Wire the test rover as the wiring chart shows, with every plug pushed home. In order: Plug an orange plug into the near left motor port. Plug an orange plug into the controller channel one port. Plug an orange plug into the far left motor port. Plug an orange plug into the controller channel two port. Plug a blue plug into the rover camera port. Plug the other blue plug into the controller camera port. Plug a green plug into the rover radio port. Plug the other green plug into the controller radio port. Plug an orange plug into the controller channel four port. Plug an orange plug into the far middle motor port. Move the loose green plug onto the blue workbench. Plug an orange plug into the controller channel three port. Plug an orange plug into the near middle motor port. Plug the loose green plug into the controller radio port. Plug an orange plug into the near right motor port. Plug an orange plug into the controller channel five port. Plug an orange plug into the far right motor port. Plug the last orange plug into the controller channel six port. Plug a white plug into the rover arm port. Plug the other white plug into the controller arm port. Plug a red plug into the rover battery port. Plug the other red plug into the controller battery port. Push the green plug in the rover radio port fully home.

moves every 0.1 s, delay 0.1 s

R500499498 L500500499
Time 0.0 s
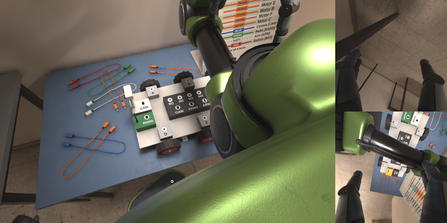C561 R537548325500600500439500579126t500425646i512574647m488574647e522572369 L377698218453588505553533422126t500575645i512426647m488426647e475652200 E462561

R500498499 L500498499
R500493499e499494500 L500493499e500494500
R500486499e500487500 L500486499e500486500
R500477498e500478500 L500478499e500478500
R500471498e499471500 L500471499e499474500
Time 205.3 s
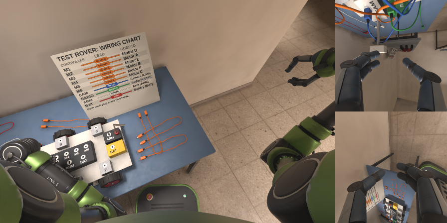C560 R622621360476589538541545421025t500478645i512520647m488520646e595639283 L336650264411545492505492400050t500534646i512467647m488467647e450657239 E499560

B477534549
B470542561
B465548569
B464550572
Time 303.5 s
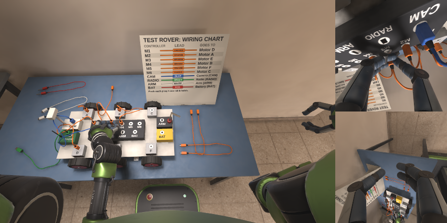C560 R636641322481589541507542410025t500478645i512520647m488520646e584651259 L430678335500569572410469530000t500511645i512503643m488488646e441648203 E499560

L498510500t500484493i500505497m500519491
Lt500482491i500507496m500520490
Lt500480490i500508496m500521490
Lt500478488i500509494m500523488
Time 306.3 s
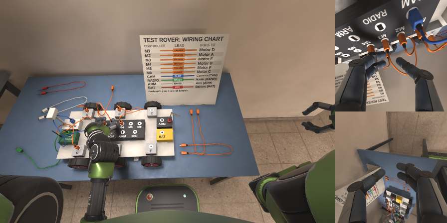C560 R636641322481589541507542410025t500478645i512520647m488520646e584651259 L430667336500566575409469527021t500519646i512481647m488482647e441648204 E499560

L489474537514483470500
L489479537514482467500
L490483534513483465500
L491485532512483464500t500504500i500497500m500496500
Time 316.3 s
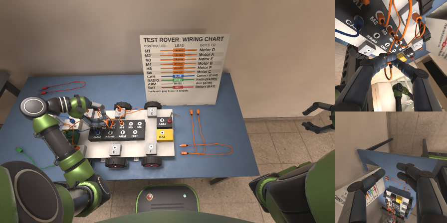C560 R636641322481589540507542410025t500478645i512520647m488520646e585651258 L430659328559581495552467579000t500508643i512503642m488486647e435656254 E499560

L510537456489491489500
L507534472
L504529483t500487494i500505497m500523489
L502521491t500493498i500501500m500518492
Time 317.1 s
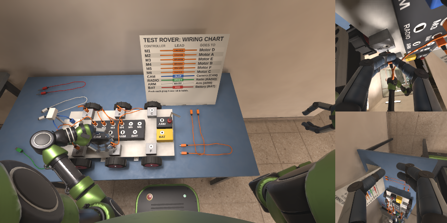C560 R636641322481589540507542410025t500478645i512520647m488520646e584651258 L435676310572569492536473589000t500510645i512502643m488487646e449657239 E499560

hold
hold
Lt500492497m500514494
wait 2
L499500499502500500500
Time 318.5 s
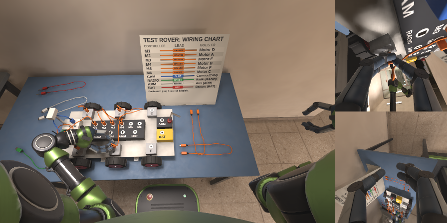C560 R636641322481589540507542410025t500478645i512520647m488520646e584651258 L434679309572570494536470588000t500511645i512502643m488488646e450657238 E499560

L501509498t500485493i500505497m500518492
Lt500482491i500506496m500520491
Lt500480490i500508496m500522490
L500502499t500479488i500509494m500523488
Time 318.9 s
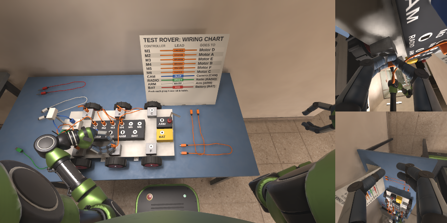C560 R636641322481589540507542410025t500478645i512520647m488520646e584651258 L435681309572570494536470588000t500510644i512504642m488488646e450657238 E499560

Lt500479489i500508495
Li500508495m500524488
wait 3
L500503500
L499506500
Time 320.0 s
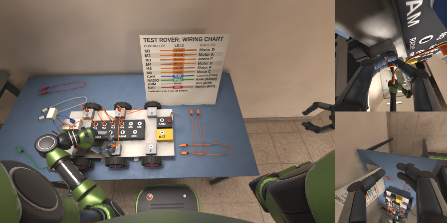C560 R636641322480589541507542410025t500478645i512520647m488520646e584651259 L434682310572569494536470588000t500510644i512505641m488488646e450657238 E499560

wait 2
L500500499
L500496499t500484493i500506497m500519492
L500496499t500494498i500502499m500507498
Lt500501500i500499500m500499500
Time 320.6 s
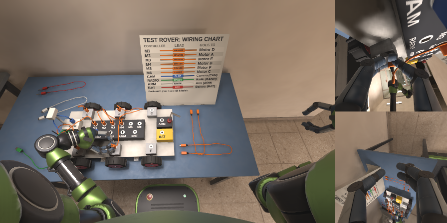C560 R636641322480589540507542410025t500478645i512520647m488520646e584651258 L434682309572570494536471589000t500510644i512505641m488488646e450657238 E499560

Lt500502500i500498500m500499500
Lt500503499i500497499m500498499
Lt500504500i500496500m500497499
Lt500506500i500484503m500494499
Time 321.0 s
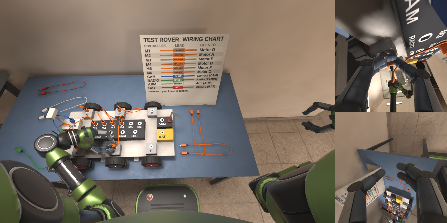C560 R636641322481589540507542410025t500478645i512520647m488520646e585651258 L435681309571570494536471588001t500512644i512503641m488485647e450657238 E499560

Lt500505501i500483504m500494500
Lt500504501i500484504m500498501
Li500489503m500501501
L499499499i500491503
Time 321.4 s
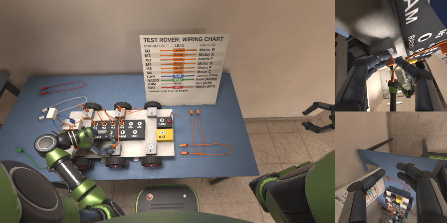C560 R636641322481589540507542410025t500478645i512520647m488520646e584651258 L435681309571570494536470588017t500518645i512489644m488480646e450656238 E499560

L498496499t500501500i500490503
L495492499i500489504
L491483499i500490503
L487473499501499501500i500494502
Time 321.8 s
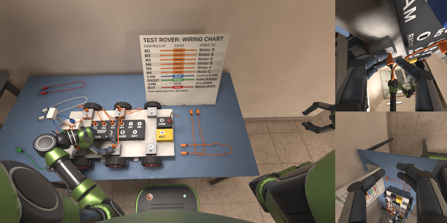C560 R636641322480589540507542410025t500478645i512520647m488520646e584651258 L434680309571570494536470588021t500519645i512480647m488481647e449657238 E499560

L481459499503498504500i500501500
L474449498506497508500i500504499
L463450498511492514500
L454458497515487520500
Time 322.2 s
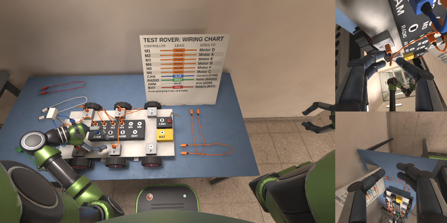C560 R636641322481589540507542410025t500478645i512520647m488520646e584651258 L429669310569572497536469588022t500519645i512479647m488482647e447657241 E499560

L444470498518484525500
L439479498519483528500t500505500i500496500m500495500
L433488499518484531500t500513500i500488500m500487500
L430495500516485533500t500514500i500487500m500486500
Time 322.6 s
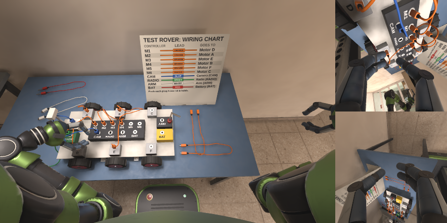C560 R636641322481589540507542410025t500478645i512520647m488520646e584651258 L412658310548585521530461587022t500520645i512480647m488481647e445657243 E499560

L428500500514487535500
L429504500512489537500
L430507499509493538500
L431510499506495540500i500499500
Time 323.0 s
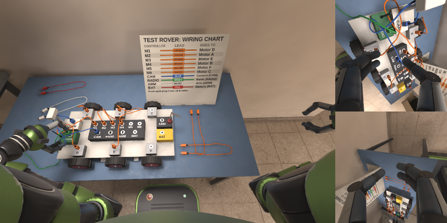C560 R636641322481589540507542410025t500478645i512520647m488520646e585651258 L386657311505590543533458585049t500534645i512468647m488467647e446657243 E499560

L432514499502498541500
L432517498499500541500
L429521498496501540500
L426524498493503539500
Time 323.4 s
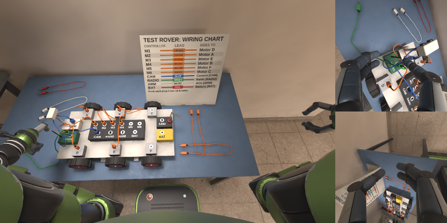C560 R636641322481589540507542410025t500478645i512520647m488520646e584651258 L363661311465582545547474584050t500534645i512467647m488467647e446657243 E499560

L425528499490504536500
L425531500488504532500
L426533501487504528500
L428536501486505524500
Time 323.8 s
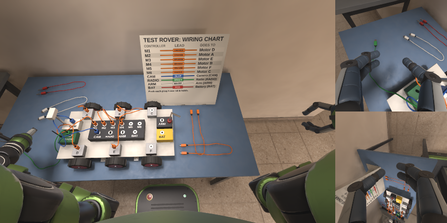C560 R636641322480589540507542410025t500478645i512520647m488520646e585651258 L339669311438567539555502583050t500534645i512467647m488467647e439657246 E499560

L431540501486505519500
L436544500486505513500
L447545500489504506500
L460542500491503500500
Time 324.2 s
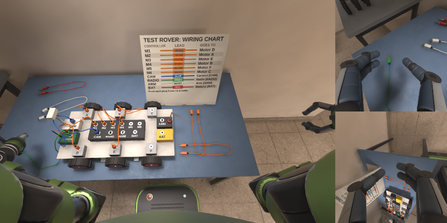C560 R636641322480589540507542410025t500478645i512520647m488520646e585651258 L319680311427559534556524579050t500534645i512467647m488467647e430656249 E499560

L475533500495501496500
L487523500497500495500
L496513501
L499507501
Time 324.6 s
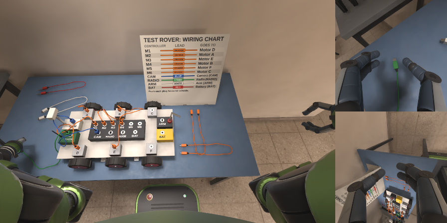C560 R637641322481589540507542410025t500478645i512520647m488520646e585651258 L308691311428562531558529576050t500534645i512467647m488467647e420653252 E499560

hold
hold
hold
hold
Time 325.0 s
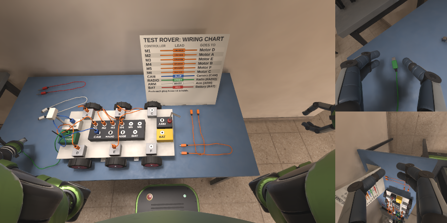C560 R637641322481589540507542410025t500478645i512520647m488520646e585651258 L308693312429564531559529576050t500534645i512467647m488467647e418653253 E499560

hold
L501500499
hold
L502501499
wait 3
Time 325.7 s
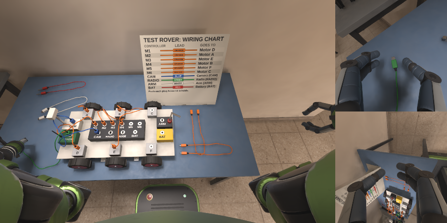C560 R637641322481589540507542410025t500478645i512520647m488520646e585651258 L308694312429564531559528576050t500534645i512467647m488467647e419653253 E499560

L500507500t500496500i500505500m500504500
L499515500t500488500i500512500m500512500
L499523500499500499500t500494500i500504500m500505500
L499527501t500492499i500506499m500506499
L499527501t500497500i500504500m500503500
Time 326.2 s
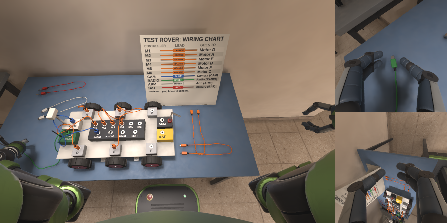C560 R636641322481589540507542410025t500478645i512520647m488520646e585651258 L308699312430564531559529576035t500526645i512474647m488474647e418653253 E499560

L499525500t500493499i500506499m500506499
L500519499t500484494i500513496m500513496
L500514498t500498500i500502500m500502500
L501509498t500492497i500508498m500507498
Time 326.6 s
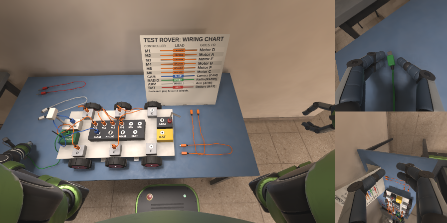C560 R637641322481589540507542410025t500478645i512520647m488520646e585651258 L308706312430565530559529575015t500515642i512483645m488483645e417653253 E499560

Lt500508503i500495502m500495502
L500502499
Lt500507503
Lm500498501
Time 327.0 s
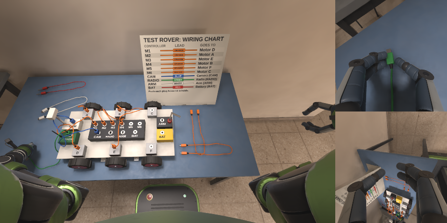C560 R637641322481589540507542410025t500478645i512520647m488520646e585651258 L308708312430564530559529575021t500519644i512481646m488480646e417652253 E499560

Lt500498501i500504500m500504500
Lm500504500
Lt500497501m500505500
Lt500497500i500504500m500504500
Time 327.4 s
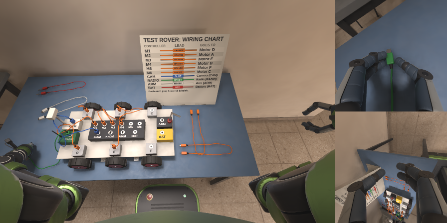C560 R636641322481589540507542410025t500478645i512520647m488520646e585651258 L308708312430564530559529575016t500517645i512484646m488483646e416652253 E499560

Lt500496500i500504500m500504500
Lt500496500i500504500m500504500
Lt500501500i500504500m500499500
Li500504500
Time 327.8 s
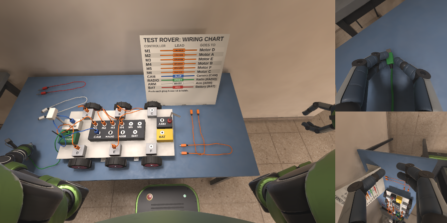C560 R636641322481589540507542410025t500478645i512520647m488520646e585651258 L308708312430564530559529575011t500514645i512487646m488485647e417653253 E499560

Lt500502500i500504500
Li500504501m500501500
Li500504500
Li500505500m500501500
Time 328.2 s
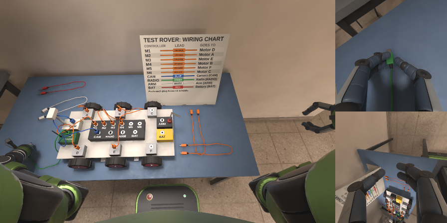C560 R636641322481589540507542410025t500478645i512520647m488520646e585651258 L308708312430564530559529576010t500515645i512492647m488484647e417652253 E499560

Lt500492497i500507496m500507497
L500499499t500483492i500513493m500515494
L500497499t500475487i500517490m500521491
L500494499t500483492i500509496m500517493
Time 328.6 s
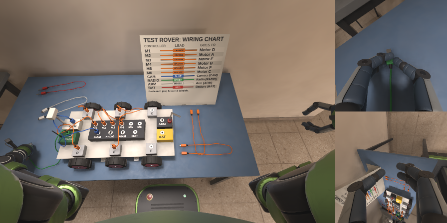C560 R637641322481589540507542410025t500478645i512520647m488520646e585651258 L308708312430565530559529575000t500510643i512502642m488484646e417653253 E499560

L500488499t500490496i500502499m500515494
L500483499t500496499i500498501m500513495
L500479499
L500478500
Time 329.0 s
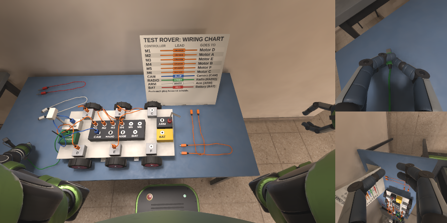C560 R637641322481589540507542410025t500478645i512520647m488520646e585651258 L308705312430565530559529575001t500510643i512501643m488484647e417653253 E499560

L500481500t500493497i500501500
hold
hold
hold
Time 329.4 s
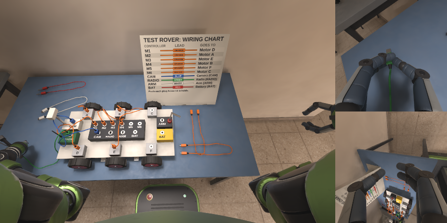C560 R637641322481589540507542410025t500478645i512520647m488520646e585651258 L308699312430565530559529575001t500510644i512501643m488484647e418653253 E499560

hold
hold
hold
L500499500
L499499500
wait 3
L501481499502500505500
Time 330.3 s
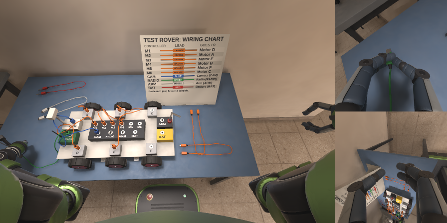C560 R637641322481589540507542410025t500478645i512520647m488520646e585651258 L308699312430565530559529575001t500510644i512501643m488484647e417653253 E499560

L502462499503500509500
L503443499505500514500
L504433499506501516500
L505427499506501517500t500492497i500502499m500515494
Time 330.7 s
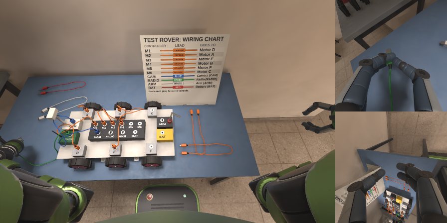C560 R637641322481589540507542410025t500478645i512520647m488520646e585651258 L308687312424556532556532576001t500510644i512501643m488484647e421654252 E499560

L505423498506501517500t500490496i500504498m500517493
L506421497506500518500t500487494i500506497m500519492
L507418496507500518500t500485493i500507496m500521491
L510416497507501517500t500483491i500509495m500523489
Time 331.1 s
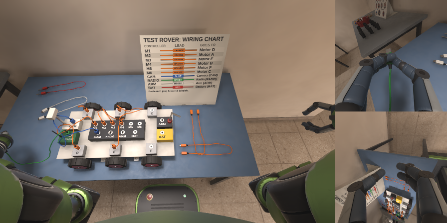C560 R636641322481589540507542410025t500478645i512520647m488520646e585651258 L310662312415539536550537578000t500510643i512502642m488484647e426655250 E499560

L513415499507501515500t500481489i500510494m500525488
L517417500507502512500t500481490i500509495
L522420502508502509500
L532425503508504504500
